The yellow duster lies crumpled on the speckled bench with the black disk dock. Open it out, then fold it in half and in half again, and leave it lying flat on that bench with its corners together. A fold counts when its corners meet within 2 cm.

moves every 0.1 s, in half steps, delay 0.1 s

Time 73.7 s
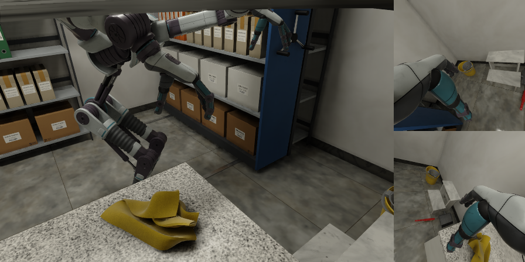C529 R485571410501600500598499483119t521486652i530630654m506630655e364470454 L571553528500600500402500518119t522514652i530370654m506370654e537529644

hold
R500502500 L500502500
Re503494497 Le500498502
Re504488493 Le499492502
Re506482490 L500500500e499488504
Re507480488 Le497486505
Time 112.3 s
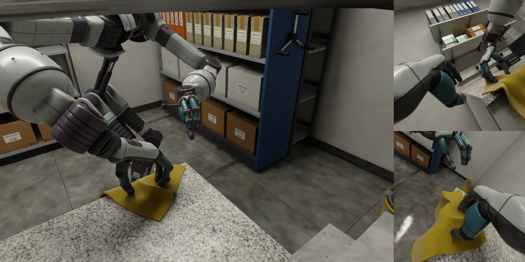C529 R458612379501600501587498550060t523518653i530599655m506599654e355514423 L488598431515553417491585552040t521472653i530412655m506412654e510595600

R499508453500530500500t498499500i500499500e496504501
R499508453500530498500
R497510451498530499500i500499500m500499500
R495510452498530500500
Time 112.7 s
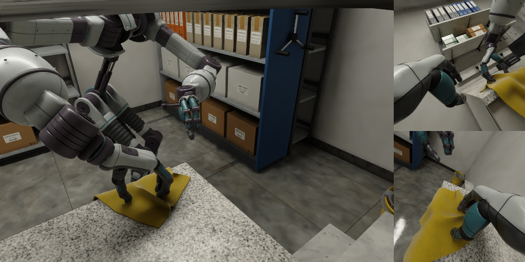C529 R459612370502600501595498530059t523518653i530598655m506598654e355514423 L488598431515553417491585552040t521472653i530412655m506412654e510595600

R495508454498528500500i500499500
R496508456498528500500
R497510462500524498500
R497508472500516498500
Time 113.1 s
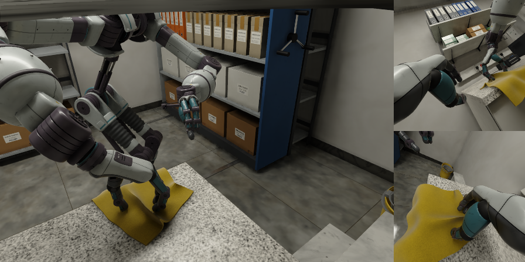C529 R458612361501600501600499509059t523518653i530598655m506597654e356513423 L488598431515553417491585552040t521472653i530412655m506412654e510595600

R498508484498508500500
R498510492
hold
hold
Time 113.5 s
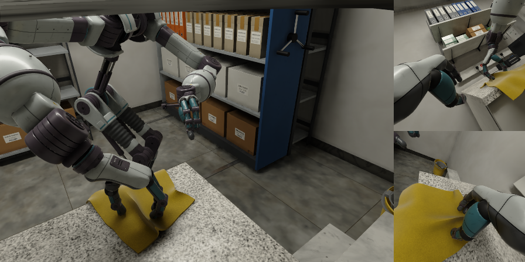C529 R458612358501600500600499502059t523518653i530597655m506597654e356512423 L488598431515553417491585552040t521472653i530412655m506412654e510595600

hold
hold
hold
hold
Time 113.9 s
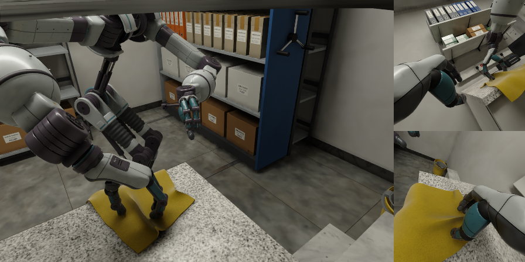C529 R458612358502600500600498502059t523518653i530597655m506597654e356512423 L488598431515553417491585552040t521472653i530412655m506412654e510595600

hold
hold
hold
hold
